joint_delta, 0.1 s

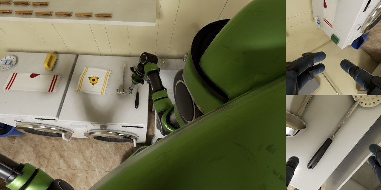R joints 27 3 94 37 -108 73, 454 -344 411, 5 -4 -100, -6 -100 3, 122, tips 0 -70 146, 12 69 147, -12 69 147. L joints 11 13 116 -17 -108 -35, 630 349 660, 82 8 -57, -54 45 -71, 25, tips 0 21 145, 12 -22 146, -12 -22 146. Torso joints 816. Camera 81 -42 1251, 33 -30 -90, -67 -74 0

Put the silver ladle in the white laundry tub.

R427525473532608685499t500500500i500500500m500500500 L511483558485505472503t500502501i500500501m500500501
